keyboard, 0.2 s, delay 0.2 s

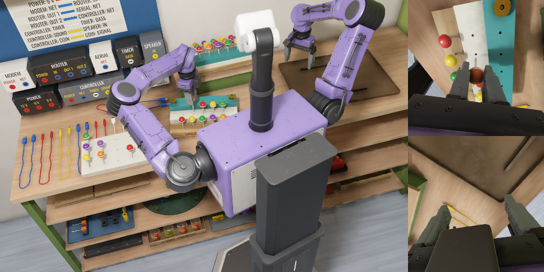R 298 988 1313, 0 100 0, 80 0 -60, 94. L -146 1023 1165, 1 100 1, 34 -1 94, 24. Base. Camera 1159, -7 73 68, 100 9 0

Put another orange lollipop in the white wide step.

L> a2 f4 w1 x6
